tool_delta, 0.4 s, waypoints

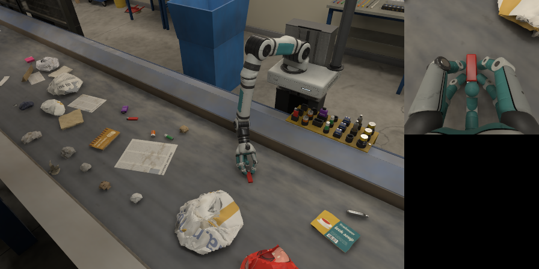R 141 1169 1003, 6 64 -76, -63 62 47, 30, tips 0 -31 147, 29 -10 147, 12 14 149, 13 -17 93, -17 -7 149. Base. Camera 1189, -6 66 75, 100 8 0

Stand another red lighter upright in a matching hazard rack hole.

R504494494500500500485i500500500m493493496r500500500l509505496 B500500500
